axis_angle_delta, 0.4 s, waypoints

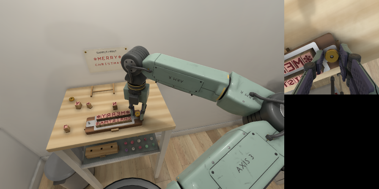R 582 -63 45, 0 1 -100, -42 -91 0, 30. Base. Camera 237 -16 476, 72 -14 -68, -19 -98 0

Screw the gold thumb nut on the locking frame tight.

position: 0.0 0.0 0.0; rotation: 0.00 -0.01 1.00 46.7; gripper: 2.9
base: 0.0 0.0 0.0
